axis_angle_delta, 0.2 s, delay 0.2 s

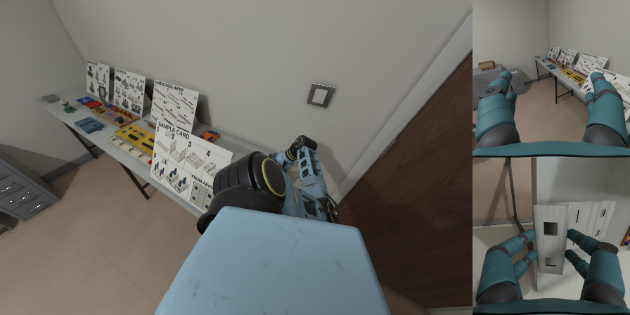R -23 -647 40, 46 -15 -88, 83 -27 48, 43, tips 19 -30 130, 19 30 131, -19 30 130, -19 -30 131. L 453 141 517, 62 -78 -7, -78 -62 -6, 112, tips 19 66 131, 19 -66 131, -19 -66 131, -19 66 131. Base. Head -80 44. Camera 64 -81 641, 13 -71 -70, -98 -18 0

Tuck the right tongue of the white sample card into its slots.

right position: 1.6 -0.5 -0.7; rotation: 0.31 0.95 -0.01 25.7; gripper: 4.5; thumb: 0.0 -0.1 0.1; index: 0.0 0.0 0.1; middle: 0.0 0.1 0.1; ring: 0.0 -0.1 0.1
left position: 0.0 0.0 0.0; rotation: 0.76 0.65 -0.02 0.1; thumb: 0.0 0.0 0.0; ring: 0.0 0.0 0.0
base: 0.0 0.0 0.0
